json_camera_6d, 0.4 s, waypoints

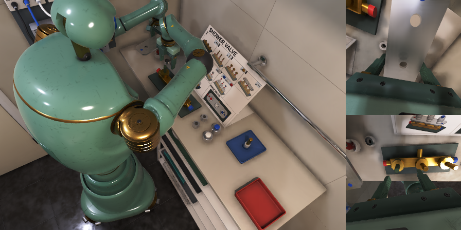R -27 -259 1133, -6 55 83, 70 62 -36, 69. L -80 -413 1285, -6 54 84, -69 -63 36, 84. Base. Camera 1762, 6 -55 -84
{"right": {"position": [-0.027, -0.259, 1.133], "rotation": [0.712, -0.563, 0.420, 0.700, 0.617, -0.358], "gripper": 0.069}, "left": {"position": [-0.080, -0.413, 1.285], "rotation": [-0.718, 0.561, -0.412, -0.694, -0.626, 0.357], "gripper": 0.084}, "base": [0.000, 0.000, 0.000]}

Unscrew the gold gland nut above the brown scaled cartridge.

{"right": {"position": [-0.038, -0.259, 1.164], "rotation": [0.712, -0.563, 0.421, 0.700, 0.618, -0.358], "gripper": 0.066}, "left": {"position": [-0.084, -0.415, 1.287], "rotation": [-0.716, 0.563, -0.414, -0.696, -0.623, 0.356], "gripper": 0.073}, "base": [0.000, 0.000, 0.000]}
